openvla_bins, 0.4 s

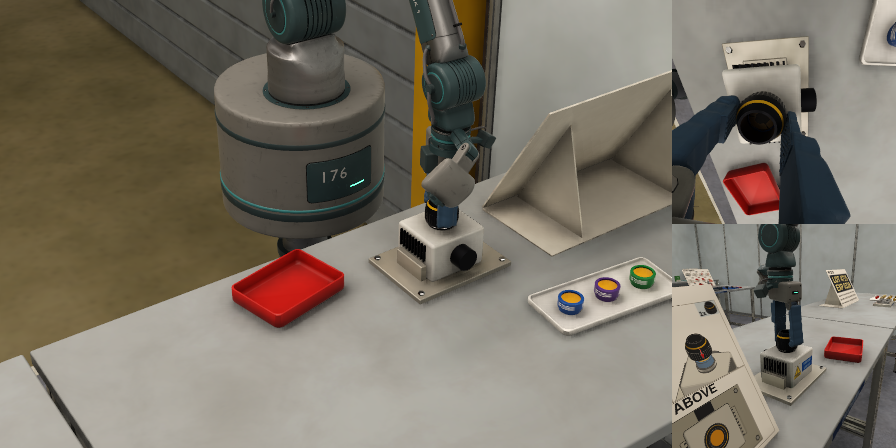R 184 -10 1802, 1 84 54, 22 52 -82, 54. Base. Camera 1082, -1 -84 -54

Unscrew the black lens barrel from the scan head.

134 126 130 128 80 97 127 128 128 128
